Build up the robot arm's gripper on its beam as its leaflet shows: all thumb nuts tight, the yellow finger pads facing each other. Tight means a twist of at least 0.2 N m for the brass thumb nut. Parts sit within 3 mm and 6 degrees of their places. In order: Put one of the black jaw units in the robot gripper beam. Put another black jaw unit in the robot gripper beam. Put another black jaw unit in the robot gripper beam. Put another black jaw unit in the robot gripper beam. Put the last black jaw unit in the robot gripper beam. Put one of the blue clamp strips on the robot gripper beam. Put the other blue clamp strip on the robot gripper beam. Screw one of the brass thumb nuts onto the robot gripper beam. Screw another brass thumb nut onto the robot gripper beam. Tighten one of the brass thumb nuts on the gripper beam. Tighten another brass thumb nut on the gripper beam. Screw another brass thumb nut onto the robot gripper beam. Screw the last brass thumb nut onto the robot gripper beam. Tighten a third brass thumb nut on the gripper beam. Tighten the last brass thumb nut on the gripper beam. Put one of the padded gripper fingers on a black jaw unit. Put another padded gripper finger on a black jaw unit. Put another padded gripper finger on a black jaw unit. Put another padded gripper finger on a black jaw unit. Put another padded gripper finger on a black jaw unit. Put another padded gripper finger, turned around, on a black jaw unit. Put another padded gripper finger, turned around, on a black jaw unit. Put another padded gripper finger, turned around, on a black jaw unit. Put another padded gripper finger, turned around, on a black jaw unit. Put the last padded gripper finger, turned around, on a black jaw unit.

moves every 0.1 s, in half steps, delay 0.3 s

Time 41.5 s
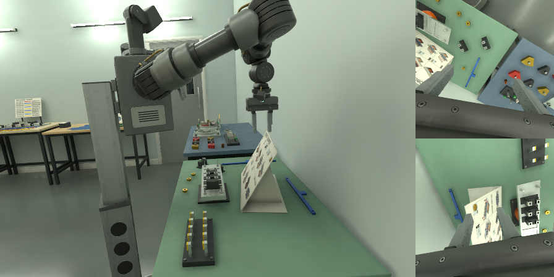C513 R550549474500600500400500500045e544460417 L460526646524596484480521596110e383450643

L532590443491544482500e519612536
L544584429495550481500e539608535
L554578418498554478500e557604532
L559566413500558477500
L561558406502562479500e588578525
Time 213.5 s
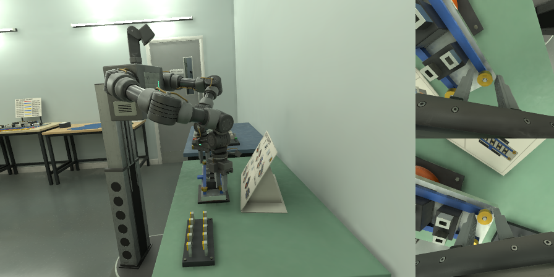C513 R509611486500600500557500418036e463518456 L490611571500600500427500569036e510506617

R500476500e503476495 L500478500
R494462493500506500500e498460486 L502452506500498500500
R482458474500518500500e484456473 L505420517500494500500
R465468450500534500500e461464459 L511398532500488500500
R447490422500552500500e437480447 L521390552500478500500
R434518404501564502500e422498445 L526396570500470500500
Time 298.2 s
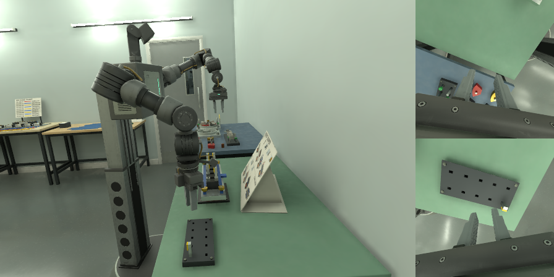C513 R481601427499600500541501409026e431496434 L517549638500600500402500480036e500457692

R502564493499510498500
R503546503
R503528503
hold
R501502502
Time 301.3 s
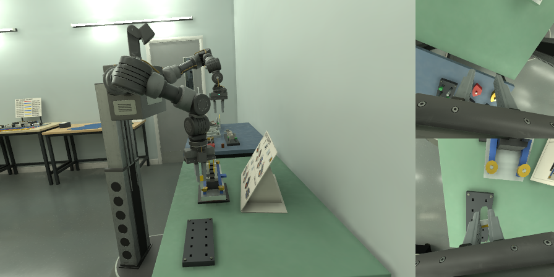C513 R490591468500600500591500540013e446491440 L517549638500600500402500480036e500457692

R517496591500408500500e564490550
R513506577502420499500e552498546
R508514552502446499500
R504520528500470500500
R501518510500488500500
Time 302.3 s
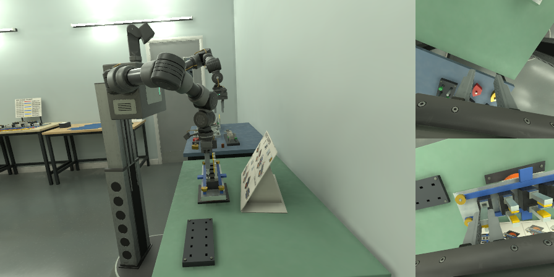C513 R496591501500600500499500600013e469489457 L517549638500600500402500480036e500457692

hold
R499500498
R499504498
R498508501
R498508501
R500510500
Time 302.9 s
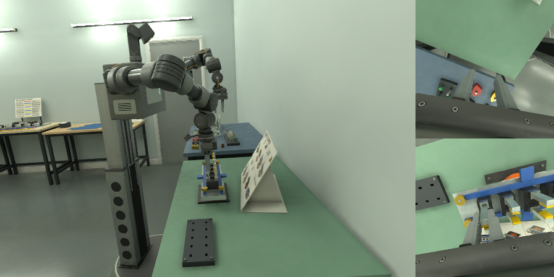C513 R496593501500600500499500600013e469490457 L517549638500600500402500480036e500457692

R500510500
R500510500
R500510500
R500512500
R500510500
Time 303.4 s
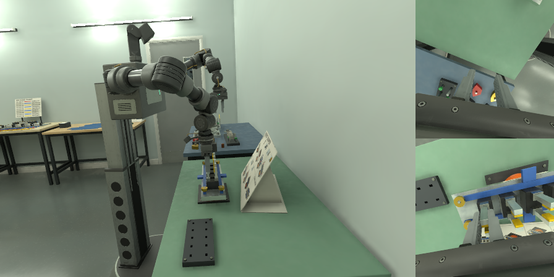C513 R496595501500600500499500600013e469492458 L517549638500600500402500480036e500457692

R500508500
hold
hold
hold
R500502500500500500515
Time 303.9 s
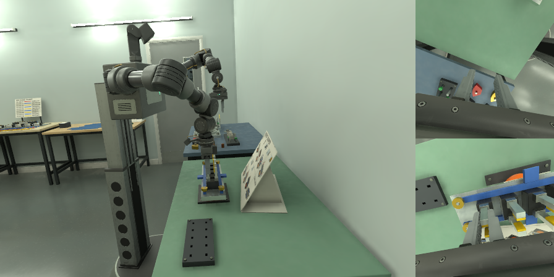C513 R496597501500600500499500600013e470493458 L517549638500600500402500480036e500457692

R500502500500500500513
hold
hold
R500496500
R498480501
R498454501
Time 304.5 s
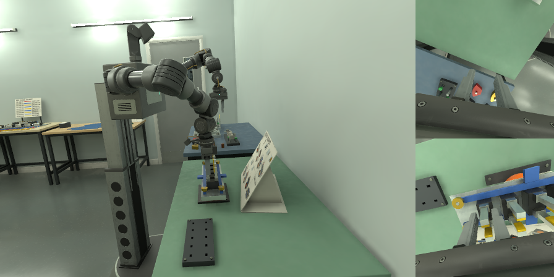C513 R496598501500600500499500600026e470494458 L517549638500600500402500480036e500457692

R501418502500502500500
R499388502500504500500e486420494
R497372505500510500500e479408493
R494366510500516500500e477408498
R494370514501522502500e478418504
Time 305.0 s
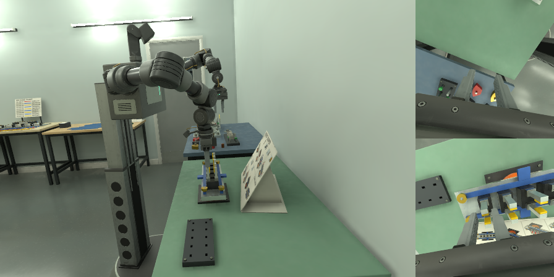C513 R496585501500600500500500600026e468488457 L517549638500600500402500480036e500457692

R494382516501524502500e479412512
R493416512501522502500e485426519
R494448510499516502500e489448513
R497476505
hold
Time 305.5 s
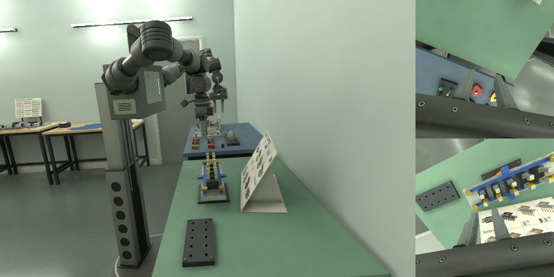C513 R494553504501600500517500599026e462465456 L517549638500600500402500480036e500457692

hold
hold
hold
hold
hold
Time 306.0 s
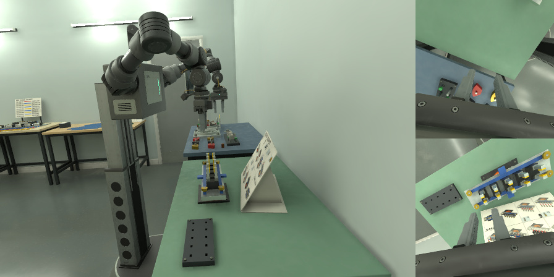C513 R494549505500600500522500598026e461458458 L517549638500600500402500480036e500457692

hold
hold
hold
hold
hold
hold
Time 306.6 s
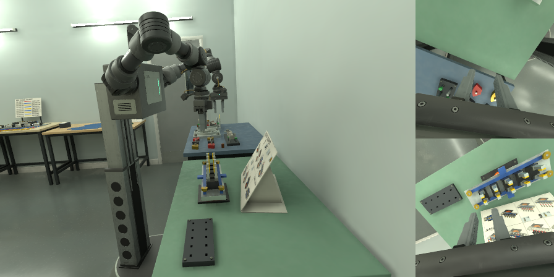C513 R494549505500600500522500598026e461458459 L517549638500600500402500480036e500457692

hold
hold
hold
hold
hold
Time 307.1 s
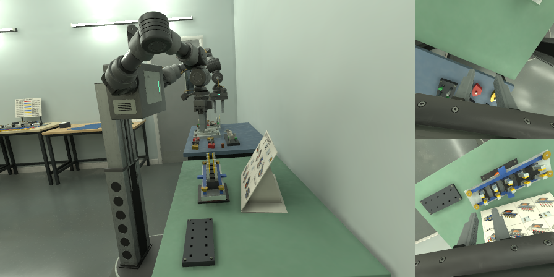C513 R494549505500600500521500598026e461458459 L517549638500600500402500480036e500457692

done
